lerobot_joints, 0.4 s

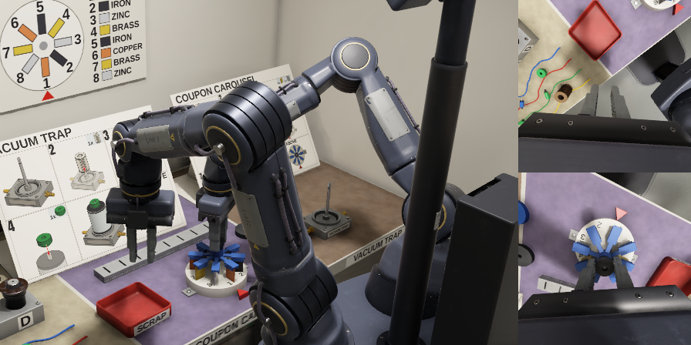R joints -13 51 34 95 -47 64 -138, 414 43 99, 0 0 -100, -46 89 0, 28. L joints 4 0 2 115 -22 66 -38, 346 286 202, 0 0 -100, -71 -71 0, 20. Torso joints 505. Base. Camera -566 938 930, 62 -64 -45, -70 -71 5
{"right_j1.pos": -12.9, "right_j2.pos": 50.5, "right_j3.pos": 34.0, "right_j4.pos": 95.4, "right_j5.pos": -46.7, "right_j6.pos": 64.4, "right_j7.pos": -137.9, "right_grip.pos": 26, "left_j1.pos": 4.1, "left_j2.pos": 0.2, "left_j3.pos": 1.5, "left_j4.pos": 114.7, "left_j5.pos": -22.2, "left_j6.pos": 65.8, "left_j7.pos": -38.3, "left_grip.pos": 18, "t1.pos": 505.0, "forward.pos": 0.0, "left.pos": 0.0, "turn_left.pos": 0.0}

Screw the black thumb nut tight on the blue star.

{"right_j1.pos": -19.7, "right_j2.pos": 47.6, "right_j3.pos": 23.4, "right_j4.pos": 95.4, "right_j5.pos": -38.8, "right_j6.pos": 59.7, "right_j7.pos": -92.6, "right_grip.pos": 0, "left_j1.pos": 4.1, "left_j2.pos": 0.2, "left_j3.pos": 1.5, "left_j4.pos": 114.6, "left_j5.pos": -22.2, "left_j6.pos": 65.8, "left_j7.pos": -38.3, "left_grip.pos": 18, "t1.pos": 504.8, "forward.pos": 0.0, "left.pos": -0.1, "turn_left.pos": 0.0}
